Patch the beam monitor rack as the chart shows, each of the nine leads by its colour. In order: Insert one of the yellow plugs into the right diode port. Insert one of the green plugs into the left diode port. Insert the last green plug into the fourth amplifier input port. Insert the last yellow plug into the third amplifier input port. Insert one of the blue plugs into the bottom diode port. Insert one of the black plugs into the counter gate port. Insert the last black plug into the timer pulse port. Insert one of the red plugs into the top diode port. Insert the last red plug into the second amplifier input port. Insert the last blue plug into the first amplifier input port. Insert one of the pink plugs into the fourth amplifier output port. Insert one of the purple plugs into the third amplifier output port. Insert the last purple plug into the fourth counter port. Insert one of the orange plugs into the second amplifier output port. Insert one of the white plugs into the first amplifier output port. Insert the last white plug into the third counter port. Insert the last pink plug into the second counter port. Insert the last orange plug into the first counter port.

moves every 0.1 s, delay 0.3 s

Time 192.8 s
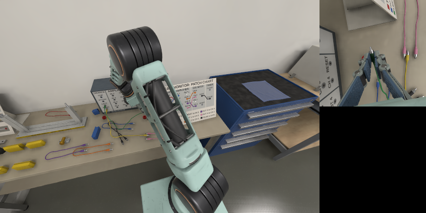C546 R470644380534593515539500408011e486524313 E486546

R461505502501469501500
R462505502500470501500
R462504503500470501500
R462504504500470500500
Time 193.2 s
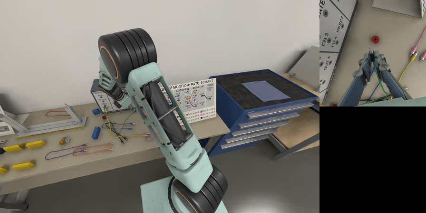C546 R454644381525593529576499435011e484524311 E486546

R463506505500470500500
R463510508500470501500
R464521513500472501500
R469529518500477501500
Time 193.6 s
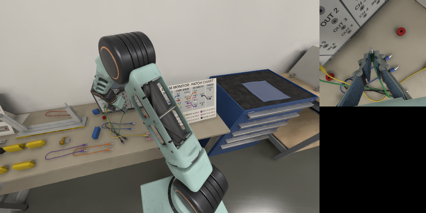C546 R435647382508593536598499481011e483526314 E486546

R478526521500485501500
R489515521501494501500
R496506513
hold
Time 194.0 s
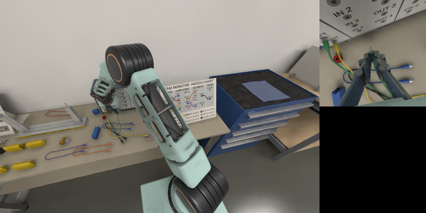C546 R422655387495593536599499517011e481534321 E486546

hold
R501499500500500500500
R501500500
R500500501
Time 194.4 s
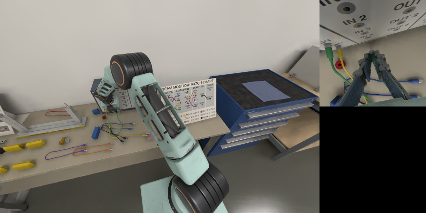C546 R418659392492593536597500522011e480539325 E486546

R499500504
R498499509
R498500511499500500500
R498500511
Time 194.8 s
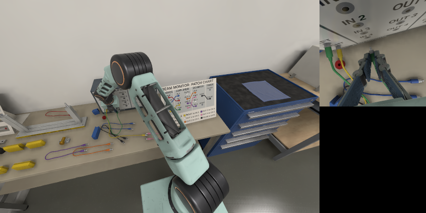C546 R418659393492593536597500522011e481540326 E486546

R498500510
R498500508
R498499509
R498498511
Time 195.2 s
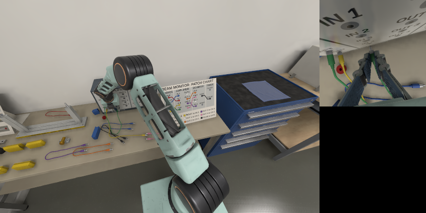C546 R418659397492593536597500522011e481542328 E486546

R498500512
R498501512
R498499512
R499496509
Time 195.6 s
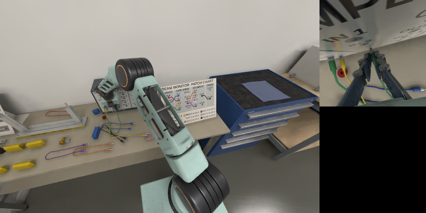C546 R417659399492594534597500522011e481545330 E486546

R499497510502500501500
R499499510
R499499507
R500499504
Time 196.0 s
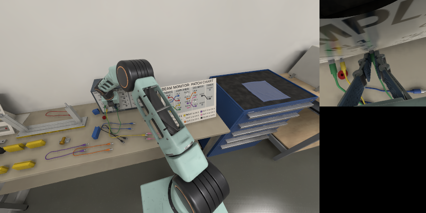C546 R416659401493594534597500522011e481546331 E486546

R501499501e503496499
R501499498
R501499498
hold
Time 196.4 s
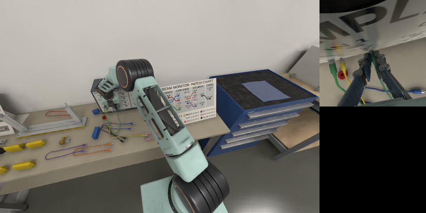C546 R417659400492593535597500523011e481545331 E486546

hold
R501499498500500500514
hold
hold
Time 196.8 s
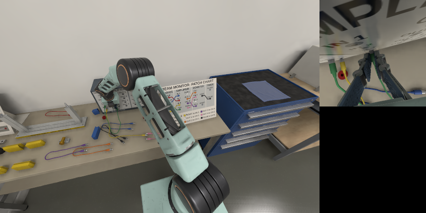C546 R417659400491593536597500523011e482545330 E486546

hold
hold
hold
R501493496500500500503
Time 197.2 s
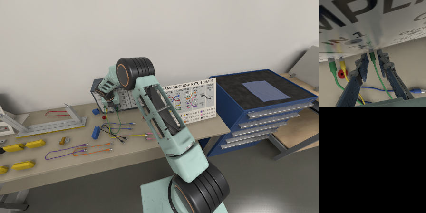C546 R417659400491593536597500523025e482544330 E486546

R503485489
R507479476500502500500
R511480465500506500500
R518484462500515499500
R525489463499525499500
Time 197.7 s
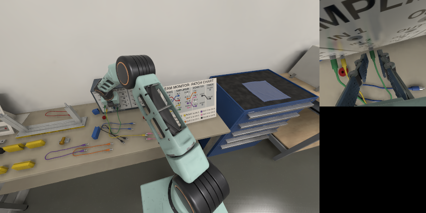C546 R418654396491593536597501522028e483538326 E486546

R528493468499531500500
R528495472499533500500
R528496475499533499500
R527497477499532499500
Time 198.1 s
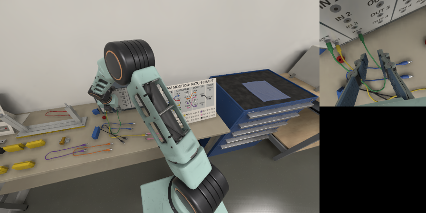C546 R427648381501593537600501495028e482526313 E486546

R527498478499532499500
R527498479499533499500e499497495
R527497480499532499500
R528498479499533499500
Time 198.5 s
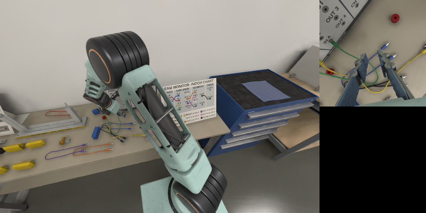C546 R439646370518593532586501449028e480523306 E486546

R527499479499533499500
R527499480500532499500
R527500481500531499500
R526502481499530500500
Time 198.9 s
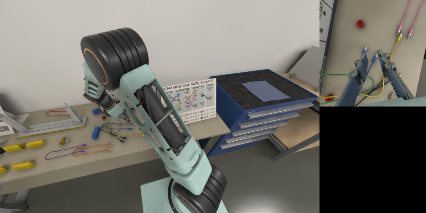C546 R449645363530593521557500418028e480522304 E486546

R520509486499522500500
R512514492499513499500
R505511497
R500504500500501500500
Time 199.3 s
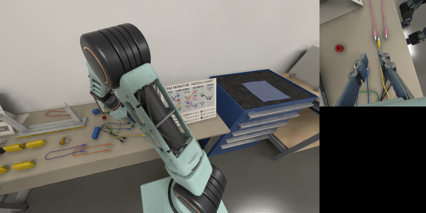C546 R461645354537593506514501401028e482521304 E486546

R500500500
hold
R500501500500500499497
R503507500500501496500
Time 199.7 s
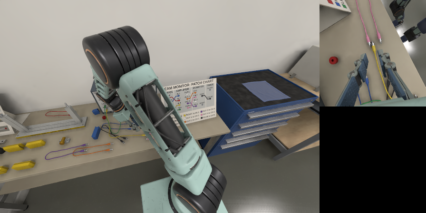C546 R465649352537593501502500400028e481522305 E486546

R507515499500501492500
R510529499500501490500
R511539499500502489500
R509539500500502492500e479531515
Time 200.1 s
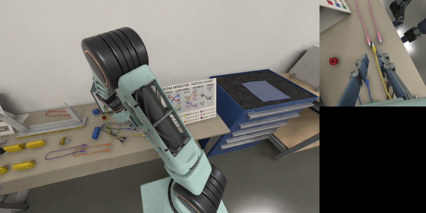C546 R465650352540592501501500400025e479523306 E486546

R506531500
R505520500500500500500
R503512500
R501505500
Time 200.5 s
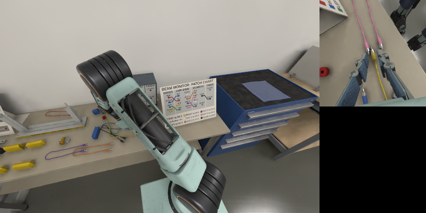C546 R470666352553585499498500400025e469538312 E486546

hold
hold
hold
R500501500500500500490
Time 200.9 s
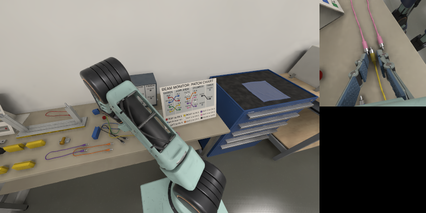C546 R471670352553585499498500400024e467540313 E486546

R500500500500500500490
R500500500500500500490
R500500499500500500486
hold
R500500500
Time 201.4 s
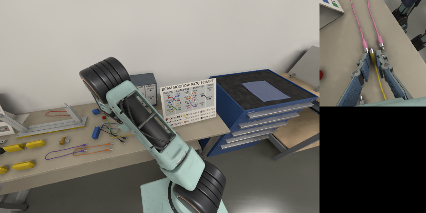C546 R471670352553585499498500400013e468539312 E486546

hold
hold
hold
hold
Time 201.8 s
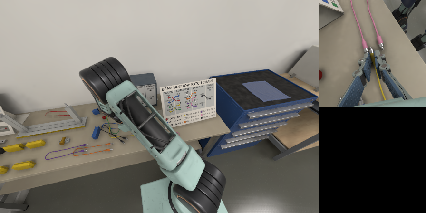C546 R471670352553585500498500400011e467539312 E486546

R500492500
R500483500500499500500
R498471501500498500500
R495465503499494500500
R485468508499485499500
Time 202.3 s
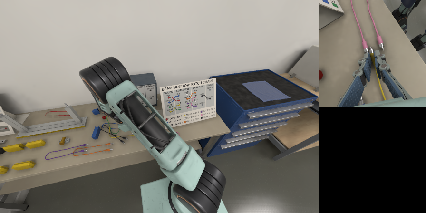C546 R471669352553585499498500400011e468539312 E486546

R476476512500476499500
R470484515501471499500
R471489516501471500500
R471491518500470500500
